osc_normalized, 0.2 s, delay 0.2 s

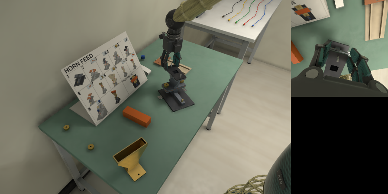R 608 -527 163, 0 1 -100, -83 -56 -1, 57. Base. Camera 597 354 781, 11 -70 -70, -99 -17 1

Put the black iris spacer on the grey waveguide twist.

[0.000, 0.000, 0.003, 0.000, 0.000, 0.000, -0.29, 0.000, 0.000, 0.000]
